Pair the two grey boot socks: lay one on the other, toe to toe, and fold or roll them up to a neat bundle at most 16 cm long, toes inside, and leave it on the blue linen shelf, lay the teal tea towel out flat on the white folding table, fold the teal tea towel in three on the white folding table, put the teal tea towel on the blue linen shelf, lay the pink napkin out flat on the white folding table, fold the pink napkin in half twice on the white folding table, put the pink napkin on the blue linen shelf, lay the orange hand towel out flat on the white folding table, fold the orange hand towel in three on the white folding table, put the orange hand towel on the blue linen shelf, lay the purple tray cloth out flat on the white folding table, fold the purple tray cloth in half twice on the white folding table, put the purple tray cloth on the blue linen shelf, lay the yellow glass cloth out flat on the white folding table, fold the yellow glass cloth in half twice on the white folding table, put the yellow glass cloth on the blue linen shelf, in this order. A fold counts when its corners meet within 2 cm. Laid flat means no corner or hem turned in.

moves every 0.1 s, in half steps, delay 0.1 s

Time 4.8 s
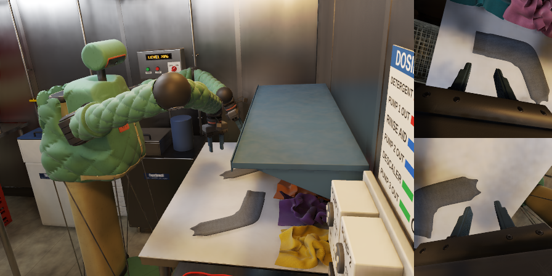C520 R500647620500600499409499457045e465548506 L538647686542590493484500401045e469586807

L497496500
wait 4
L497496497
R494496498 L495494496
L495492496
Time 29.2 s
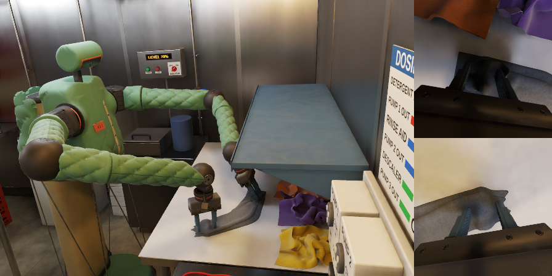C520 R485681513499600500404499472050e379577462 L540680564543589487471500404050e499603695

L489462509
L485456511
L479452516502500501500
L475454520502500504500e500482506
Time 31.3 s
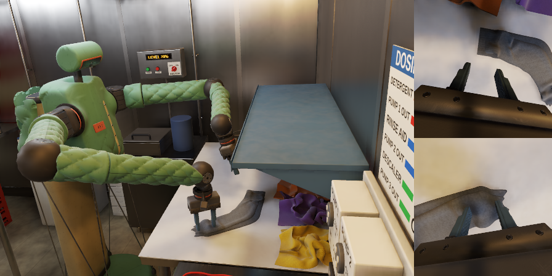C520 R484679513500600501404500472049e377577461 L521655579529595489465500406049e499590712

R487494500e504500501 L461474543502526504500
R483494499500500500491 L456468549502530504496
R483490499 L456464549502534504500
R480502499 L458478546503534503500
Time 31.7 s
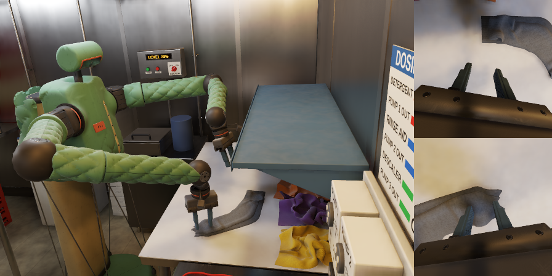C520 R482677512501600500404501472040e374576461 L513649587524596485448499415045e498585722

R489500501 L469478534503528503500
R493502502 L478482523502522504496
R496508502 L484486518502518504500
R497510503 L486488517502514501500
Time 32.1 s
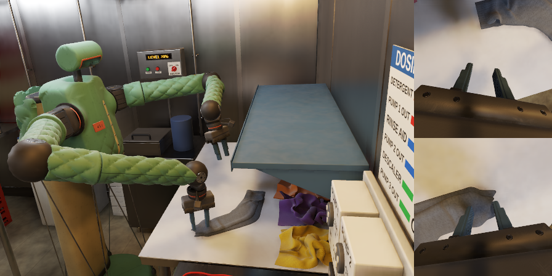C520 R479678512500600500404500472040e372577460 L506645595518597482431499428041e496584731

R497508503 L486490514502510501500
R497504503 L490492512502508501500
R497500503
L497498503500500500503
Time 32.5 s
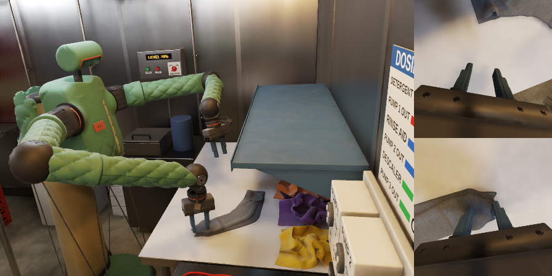C520 R479681512500600500404500472040e373578460 L504644597516597481425499434041e495584734

hold
hold
L500496503500500500496
hold
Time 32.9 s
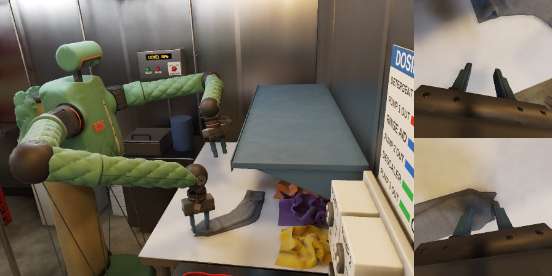C520 R479681512500600500404500472040e373578460 L504644597516597481425500434044e495584734

hold
L497498503
hold
hold
hold
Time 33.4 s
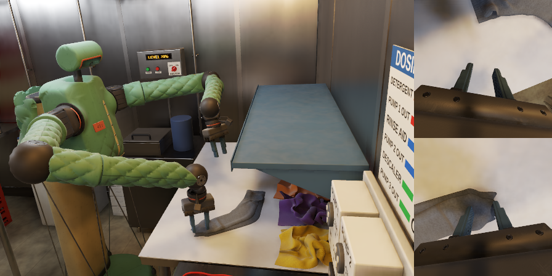C520 R479681512500600500404500472040e373578460 L504644597516597482425500434040e495584734

R499498502
R499500502
R497502503
R497502503
R499502502
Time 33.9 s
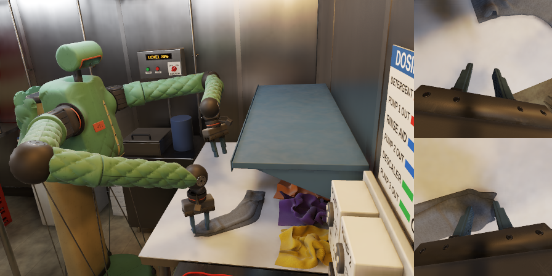C520 R479681512500600500404500472040e373578460 L504644597516597482425500434040e495584734

hold
R497502503
hold
R499502502499500502492
R500502503
R503502503500500500490
R505502504500500500495
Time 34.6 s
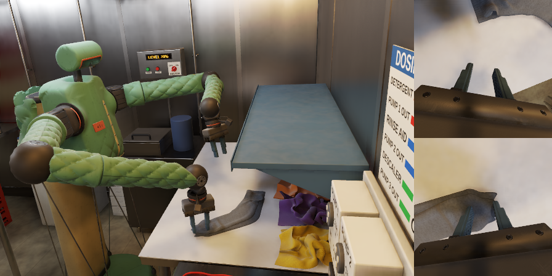C520 R480681512501600500404501472032e373578460 L504644597516597482425500434040e495584734

R505502504499500502490
hold
R503502503502500501497
R505502504
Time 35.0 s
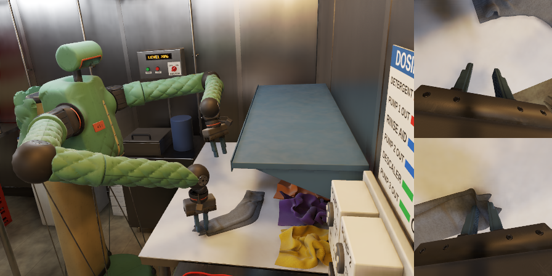C520 R481681513500600500404500472020e375578460 L504644597516597482425500434040e495584734

R505502504500500500493
R505502504
R505500504499500502497
R505502504
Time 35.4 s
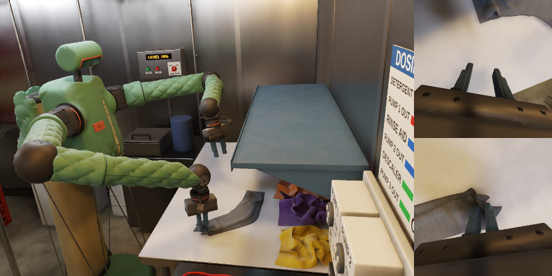C520 R482681513501600500404501472009e375578461 L504644597516597482425500434040e495584734

R505502504
R503502505
R503502505
hold
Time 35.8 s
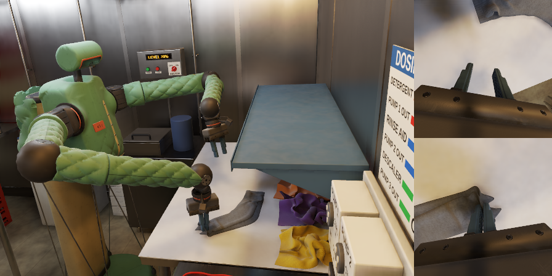C520 R483681513500600500404500472004e377578461 L504644597516597482425500434040e495584734

hold
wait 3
R500492503
R503488503
R507484504
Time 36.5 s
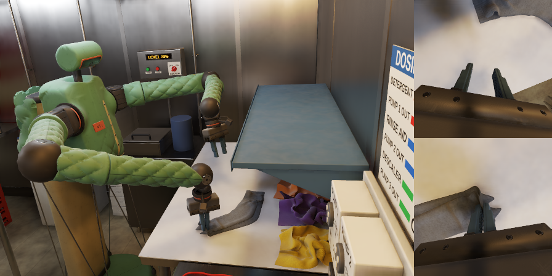C520 R484681514500600500404500472004e378578461 L504644597516597482425500434040e495584734

R509476505500500500495
R511470509
R517470511
R521470513498500499500
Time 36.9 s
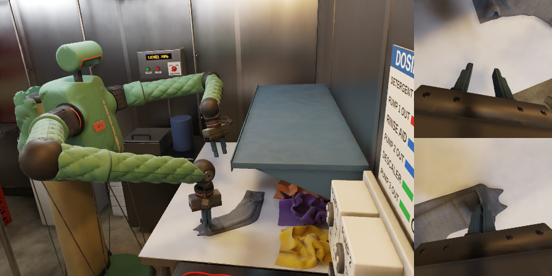C520 R486677514500600500404500472003e378577462 L504644597516597482425500434040e495584734

R525472511496500499500
R529474512494500498500
R534476513494500498500
R537480516e552490526
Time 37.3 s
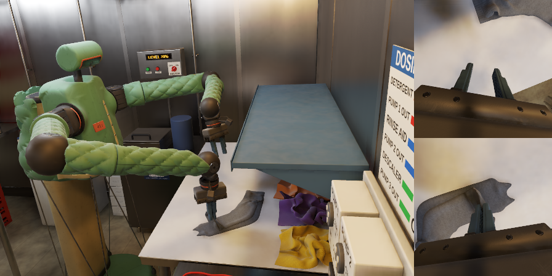C520 R492672516501600498404500472003e383574464 L504644597516597482425500434040e495584734

R535486517496500499500
R535492517
R532502514
R531508516
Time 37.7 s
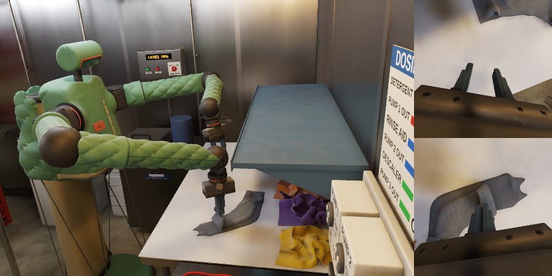C520 R500669519501600495404500472003e391572468 L504644597516597482425500434040e495584734

R530512515
R527512515
R526510512
R526510512501498498500
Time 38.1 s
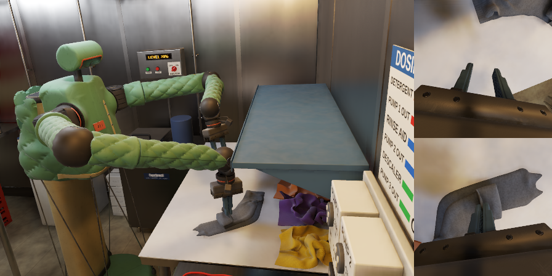C520 R507672522501600495404500472003e398574472 L504644597516597482425500434040e495584734

R525512511503498500500
R519516508504500501500
R518518507504500501500
R512514508504500501500
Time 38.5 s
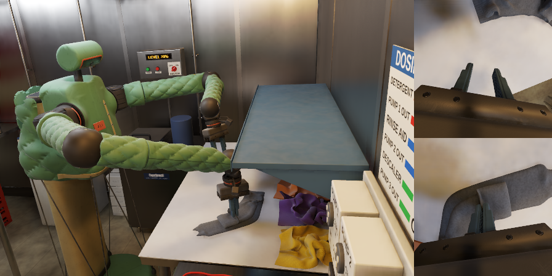C520 R512676524501600497404500472003e403576475 L504644597516597482425500434040e495584734

R506508505504500501500
R503502503
hold
hold
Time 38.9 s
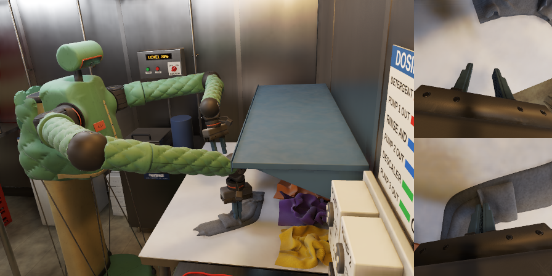C520 R515679524500600500404500472003e404579476 L504644597516597482425500434040e495584734

R499496504500500500514
R503496505500500500513
R508494506
R510492506499500502508
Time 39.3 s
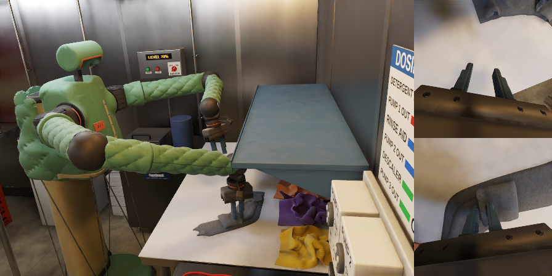C520 R515678525500600500404500472017e405579476 L504644597516597482425500434040e495584734

R509492505
R506492505498500499514
R502488504e518500513
R497480503500500500503
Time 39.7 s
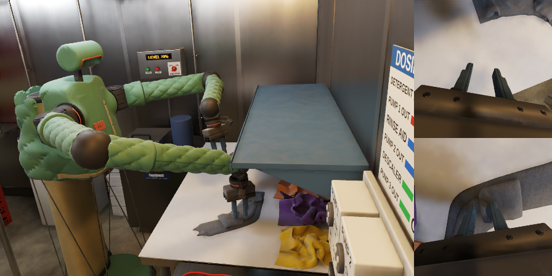C520 R517677525500600500404500472030e407579477 L504644597516597482425500434040e495584734

R496472502
R494468500
R493466502
R487466500500500500505
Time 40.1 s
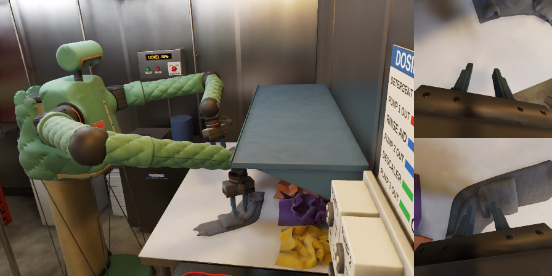C520 R517672525500600500404500472033e406576477 L504644597516597482425500434040e495584734

R469468497
R447468491
R427470487e455490475
R417472487
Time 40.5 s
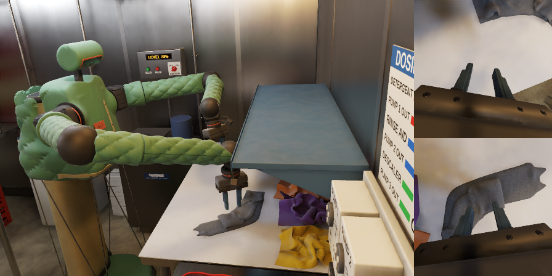C520 R508666524500600500404500472038e399573473 L504644597516597481425499434040e495584734

R419480487
R425488483500500500505
R433498480
R441504476500500497500e454510480
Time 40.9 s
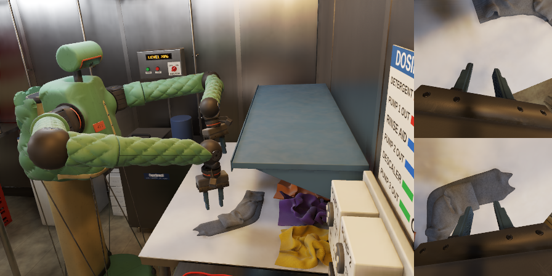C520 R492663520501600500404501472043e384571465 L504644597516597481425500434040e495584734

R443508478502500494497
R446510480504500493500
R458508485502500494500
R472506489
